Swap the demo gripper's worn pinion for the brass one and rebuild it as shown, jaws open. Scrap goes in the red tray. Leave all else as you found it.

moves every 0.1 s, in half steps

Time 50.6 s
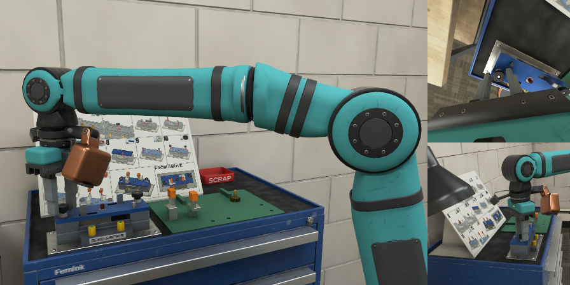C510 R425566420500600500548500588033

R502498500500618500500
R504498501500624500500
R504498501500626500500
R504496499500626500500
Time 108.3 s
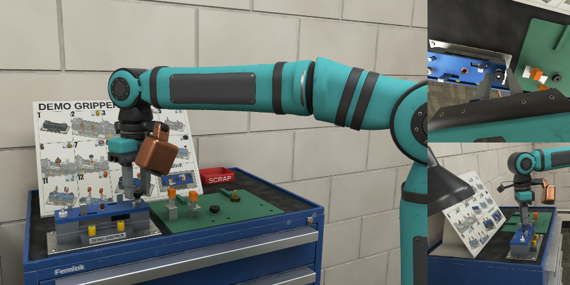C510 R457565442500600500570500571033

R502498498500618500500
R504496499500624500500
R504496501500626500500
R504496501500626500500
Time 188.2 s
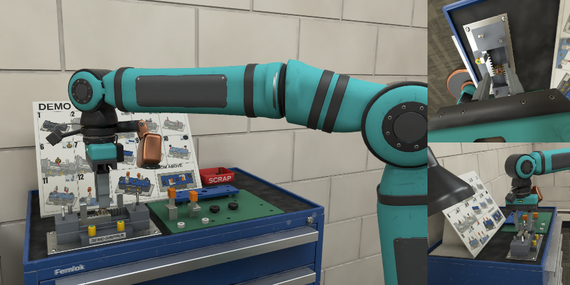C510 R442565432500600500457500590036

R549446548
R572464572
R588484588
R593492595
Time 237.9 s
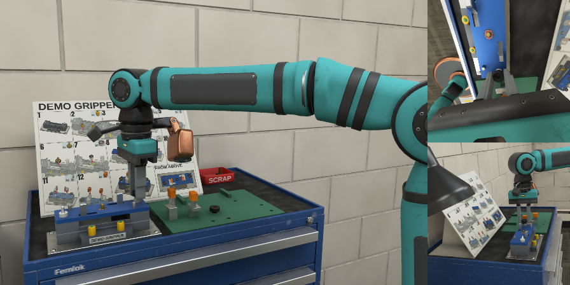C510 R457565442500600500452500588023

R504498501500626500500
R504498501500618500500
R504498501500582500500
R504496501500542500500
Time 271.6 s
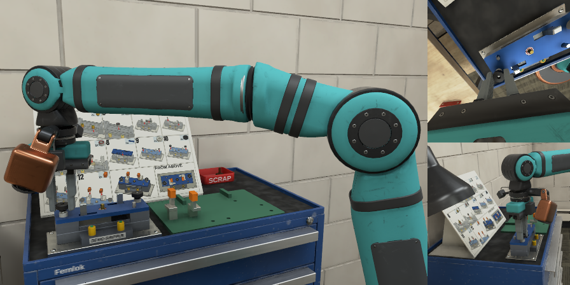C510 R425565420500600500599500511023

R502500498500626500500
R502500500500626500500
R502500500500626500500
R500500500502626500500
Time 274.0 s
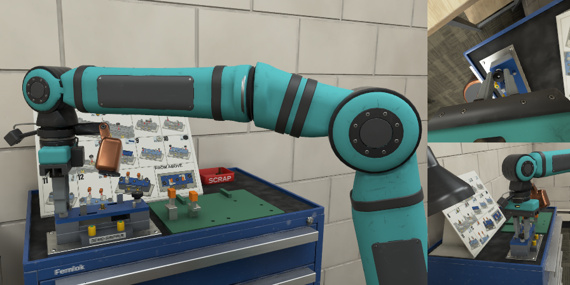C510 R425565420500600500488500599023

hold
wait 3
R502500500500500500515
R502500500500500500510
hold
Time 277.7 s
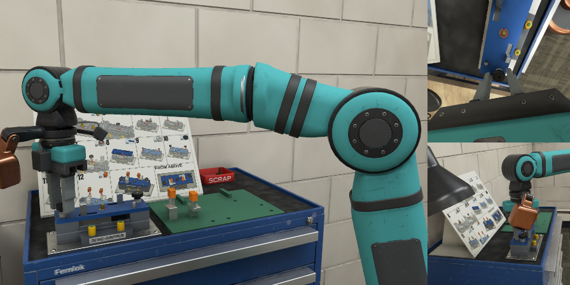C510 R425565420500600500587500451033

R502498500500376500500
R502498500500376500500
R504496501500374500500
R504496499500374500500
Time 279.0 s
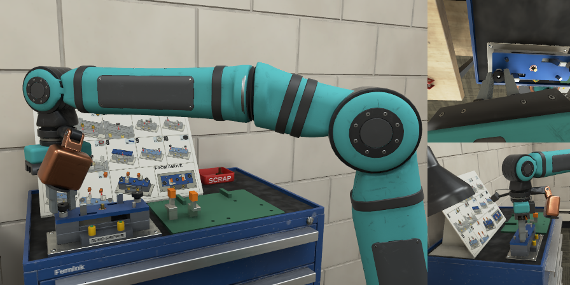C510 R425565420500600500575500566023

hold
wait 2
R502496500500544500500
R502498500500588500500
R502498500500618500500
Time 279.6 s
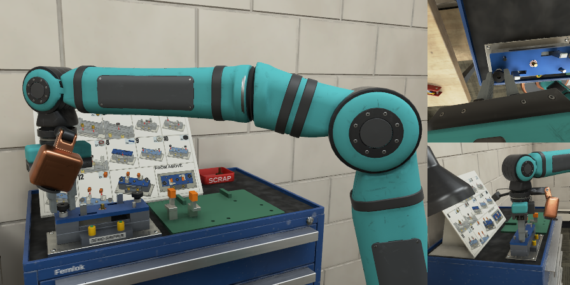C510 R425565420500600500588500548023

R502498500500624500500
R502498500500624500500
R502498500500626500500
R502498500500626500500
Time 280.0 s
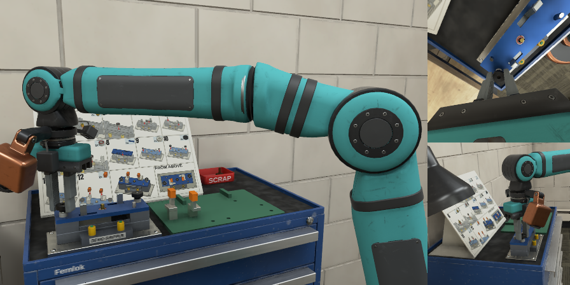C510 R425565420500600500596500472023

R502498500500626500500
R502498500500624500500
R502498500500624500500
R502498500500626500500
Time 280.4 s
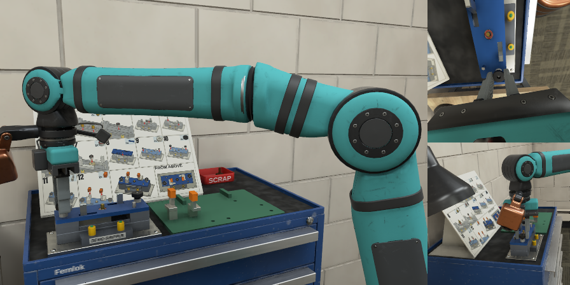C510 R425565420500600500548500412023

R502498500500626500500
R502498500500626500500
R502496500500624500500
R502496500500624500500
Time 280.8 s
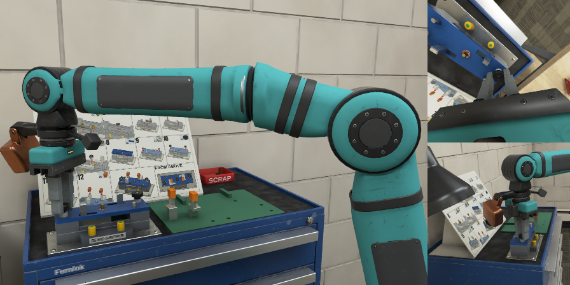C510 R425565420500600500472500404023

R502498500500626500500
R502498500500626500500
R502498500502626500500
R502498500502624500500
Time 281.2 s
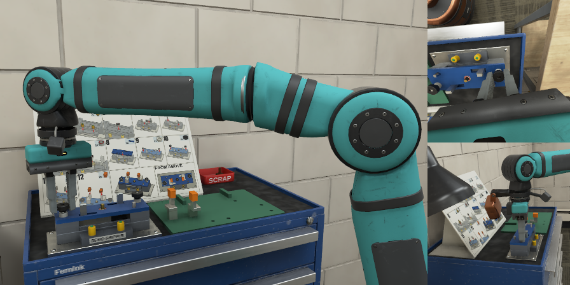C510 R425565420500600500412500452023

R502496500500626500500
R502498500500626500500
R502498500500626500500
R502498500500624498500
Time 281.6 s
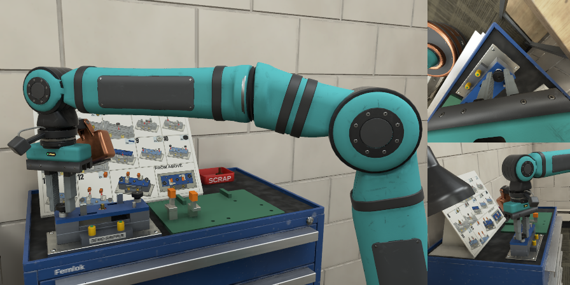C510 R425565420500600500404500528023

R502498500500624498500
R502498500500626500500
R502498500500626500500
R502498500500626500500
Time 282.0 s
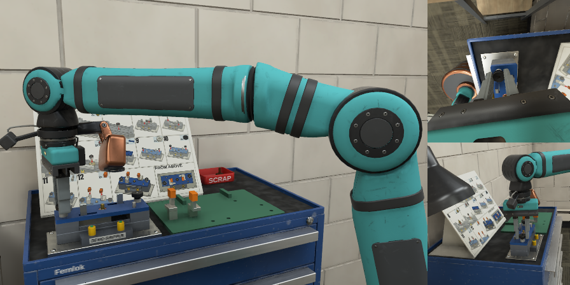C510 R425566420500600500452500588023

R502498500500618500500
R502498500500582500500
hold
hold
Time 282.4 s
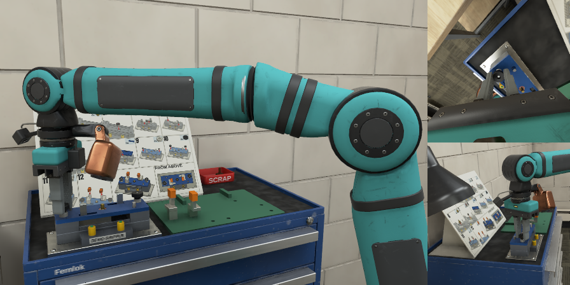C510 R425566420500600500505500600023

hold
hold
R502496500500500500515
R502496500500500500510
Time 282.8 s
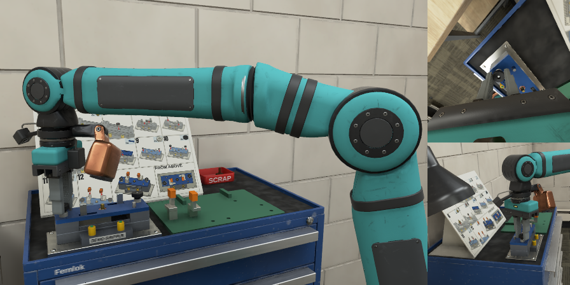C510 R425565420500600500506500600033

hold
hold
hold
R504498499
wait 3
R502496498500456500500
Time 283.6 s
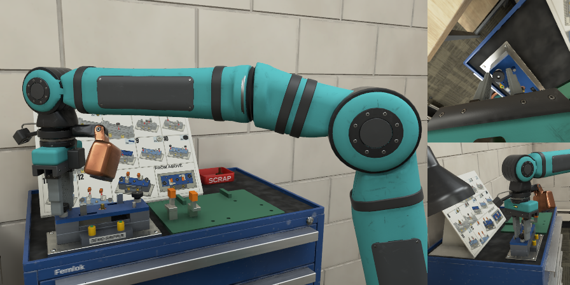C510 R425566420500600500506500600033

R502496498500412500500
R502496498500382500500
R502498500500376500500
R504498501500374500500
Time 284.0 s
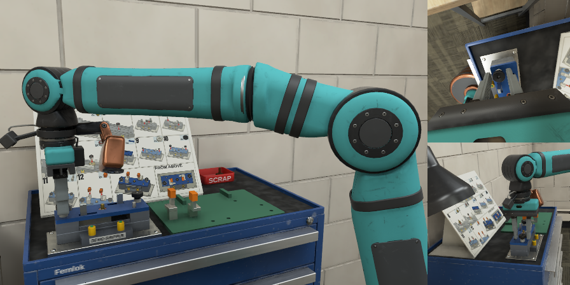C510 R425565420500600500447500585033

R504498501500374500500
R504496499500374500500
R502496498500376502500
R502496498500376502500
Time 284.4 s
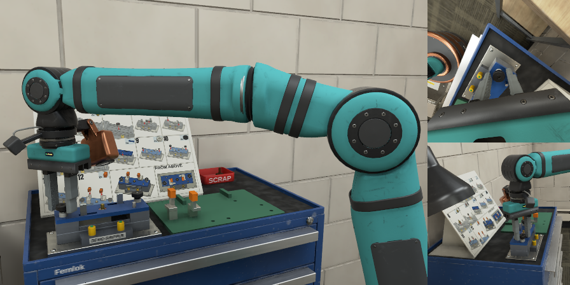C510 R425566420500600500403501522033

R502498500500374502500
R504498501500374500500
R502498500500374500500
R502496498500376502500
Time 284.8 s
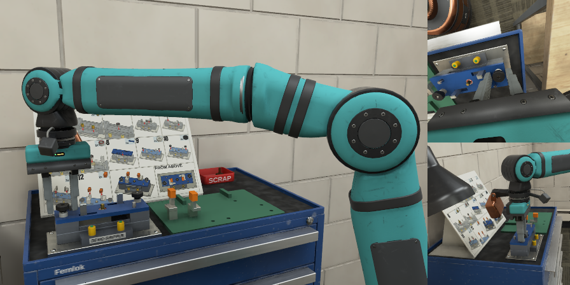C510 R425566420501600500415500447033

R502496498500376502500
R504496501500374502500
R504496501500374500500
R504498501500374500500
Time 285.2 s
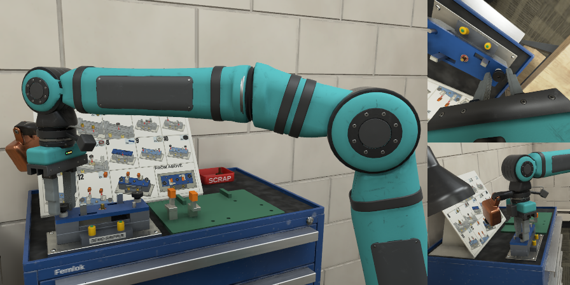C510 R425565420500600500478500402033

R502498498500376500500
R502498498500376502500
R502496500500376502500
R504496501498374500500
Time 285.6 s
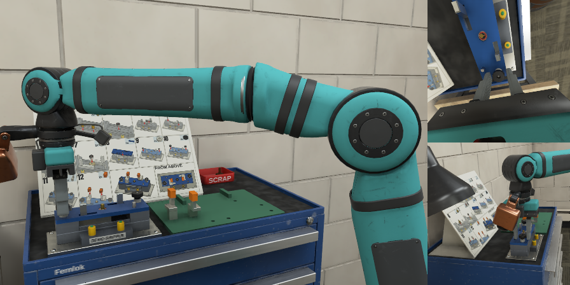C510 R425566420500600500553500415033

R504496501500374500500
R502498500500374500500
R502498498500376500500
R504498499500376500500
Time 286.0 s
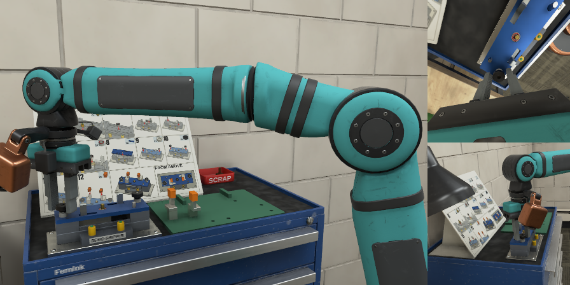C510 R425566420500600500597500478033

R504498499500374500500
R504496501500374500500
R502496500500382498500
R502496500500418498500
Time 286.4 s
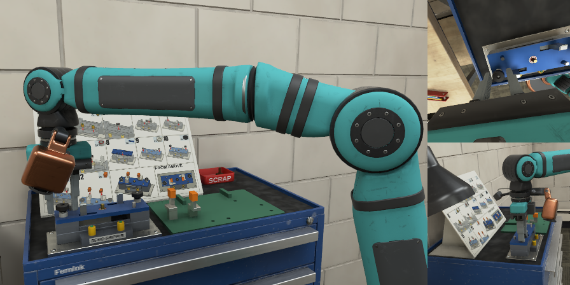C510 R425565420500600500585500552033

hold
hold
hold
hold
R502498498500500500467
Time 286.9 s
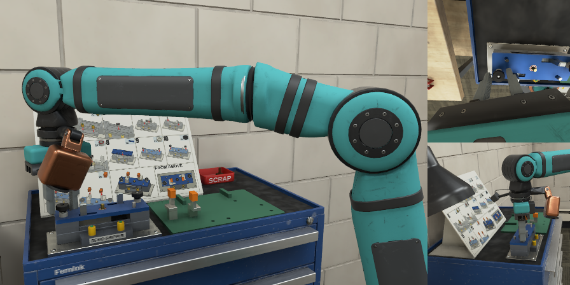C510 R425565420500600500575500566033

hold
hold
hold
hold
hold
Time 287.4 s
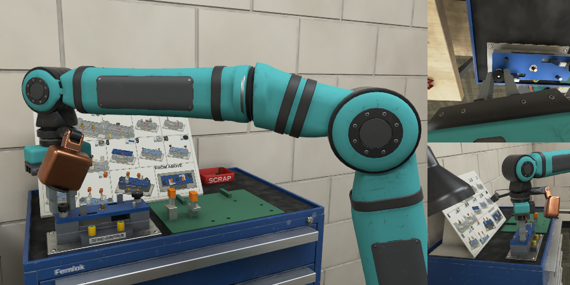C510 R425565420500600500575500567023

R502498500500544500500
R502498500500588500500
R502498500500618500500
R502498500500624502500
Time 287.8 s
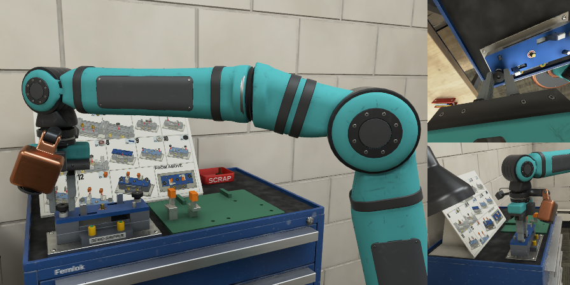C510 R425566420500600500598500521023

R502498500500624502500
R502498500500626500500
R502498500500626500500
R502498500502626500500
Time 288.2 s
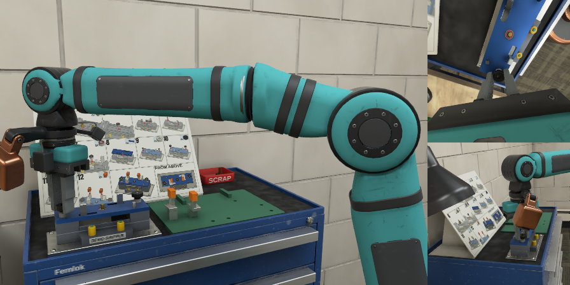C510 R425566420500600500584499445023

R502498500502626500500
R502498500502626500500
R502498500502624500500
R502498500502624500500
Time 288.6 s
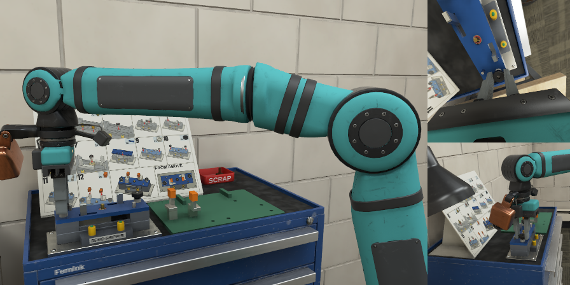C510 R425566420500600499521499402023

R502498500502624500500
R502498500502626500500
R502498500502626500500
R502498500500626500500
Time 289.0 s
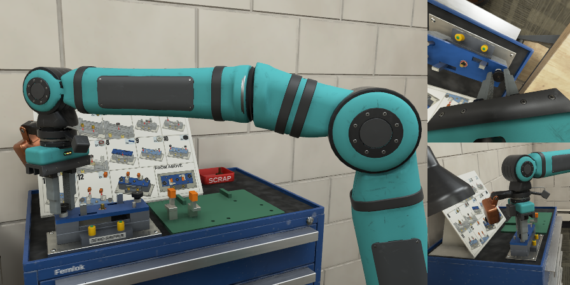C510 R425566420500600500445500416023

R502498500500626500500
R502498498500624500500
R502498498500624500500
R502498498500626500500
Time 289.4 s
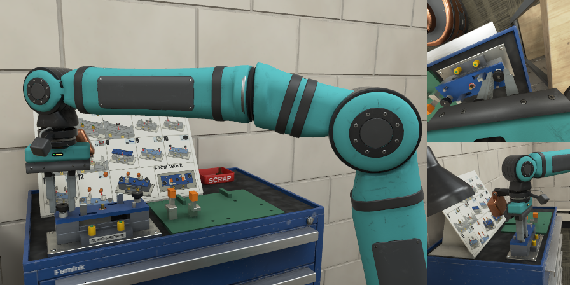C510 R425566420500600500402500479023

R502498498500626500500
R502498500500626498500
R502498500500624498500
R502498500500626500500
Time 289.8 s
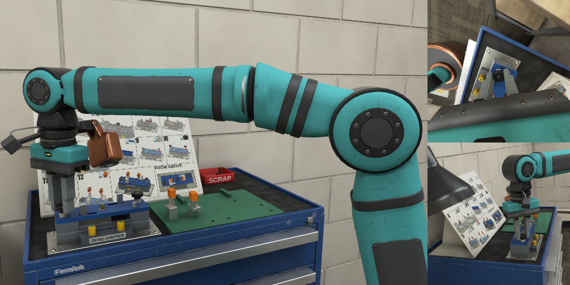C510 R425566420500600500416500555023

R502498498500626500500
R502498498500626500500
R502498498500624500500
R502498498500618500500
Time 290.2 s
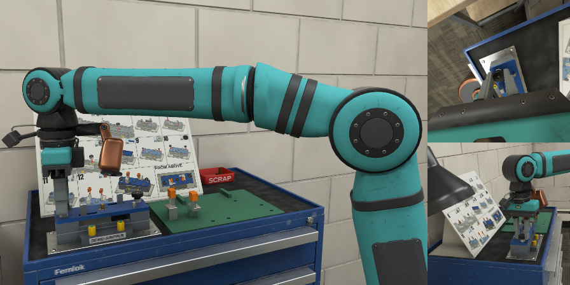C510 R425566420500600501479499598023

R502498500500582500500
hold
hold
hold
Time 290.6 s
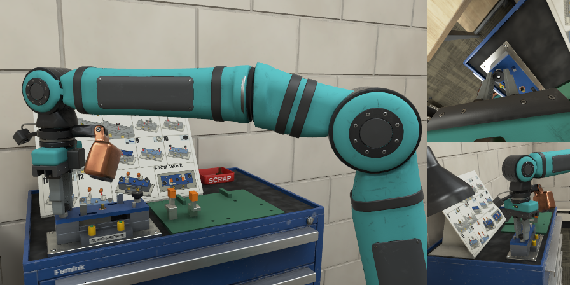C510 R425566420500600500506500600023

hold
R502498498498500500514
R502498498498500500510
hold
hold
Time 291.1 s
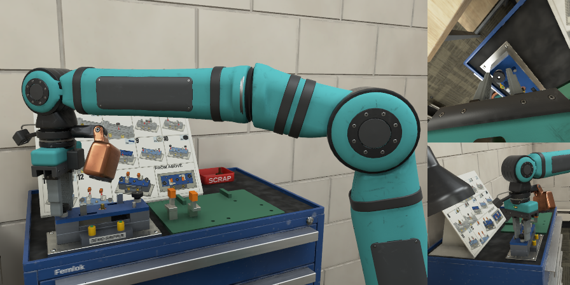C510 R425566420500600500506500600033

hold
hold
R502496500500456500500
R502496500500412500500
R502496500500382502500
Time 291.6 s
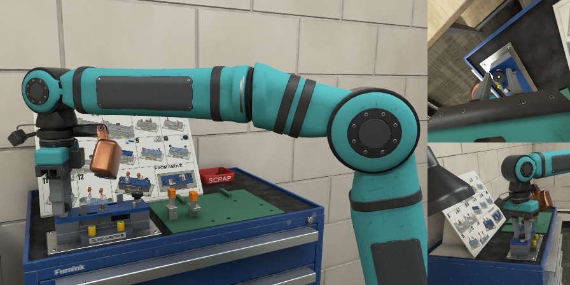C510 R425566420501600500483500599033

R504498501500376502500
R504496499500374502500
R504498499502374500500
R502496498502374500500
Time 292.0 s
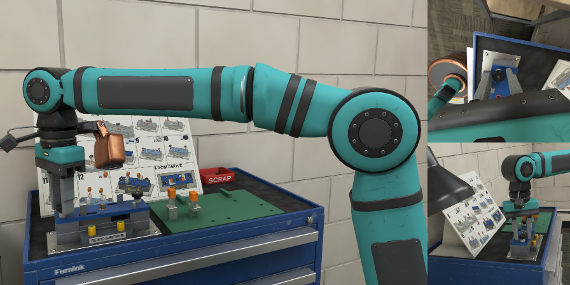C510 R425566420500600499419500558033

R502498500502374500500
R502496500500374500500
R504498501500376500500
R504496499500376502500
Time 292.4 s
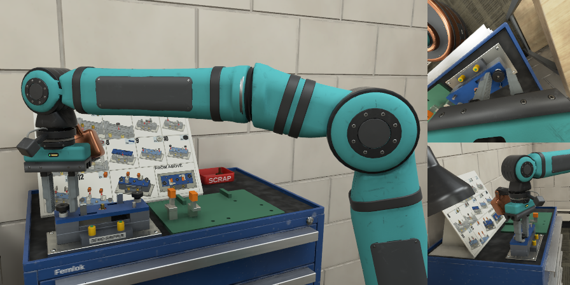C510 R425566420501600500401501483033

R504496499500376502500
R502496498500374502500
R502498500500374500500
R502498500500374500500
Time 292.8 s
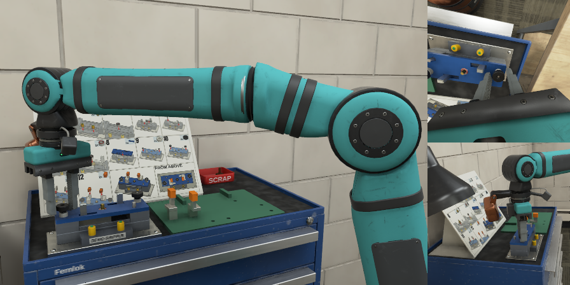C510 R425566420500600500442500418033

R504498501500376500500
R504496499500376500500
R504496499498376500500
R502496500498374500500
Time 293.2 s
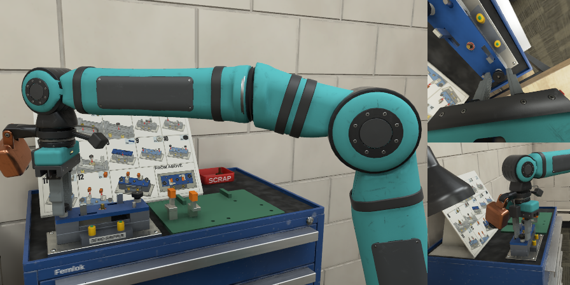C510 R425566420500600500516500401033

R502498500498374500500
R502498500500374502500
R504498499500374502500
R504496501500376500500
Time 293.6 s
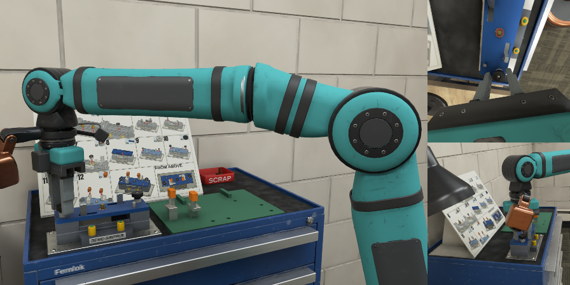C510 R425566420500600500582500442033

R502496500500376500500
R502498500500376500500
R502498498500374500500
R504496499500374500500
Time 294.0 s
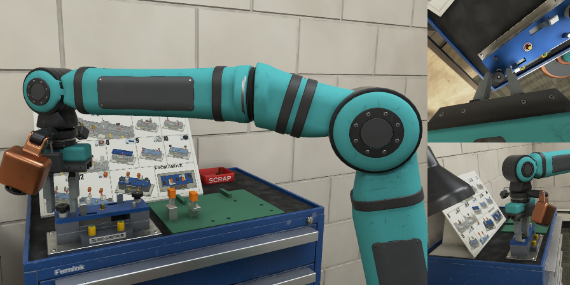C510 R425566420500600500599500516033

R502496498500382498500
R502496500500418498500
R502498500
R502498500500490500500
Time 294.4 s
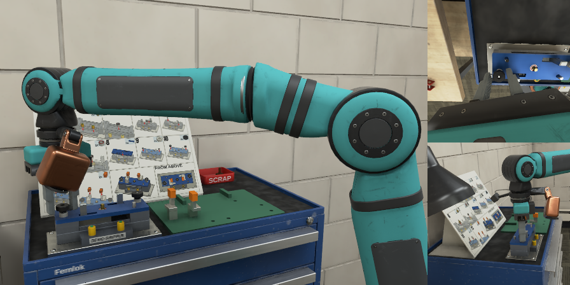C510 R425566420500600500575500566033

hold
hold
R504496499500500500467
hold
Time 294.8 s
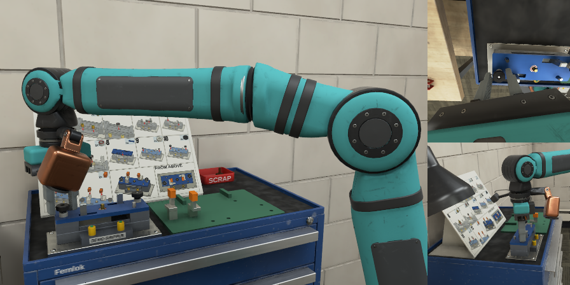C510 R425566420500600500575500566023

hold
hold
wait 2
R502496498500544500500
R502496498500588500500
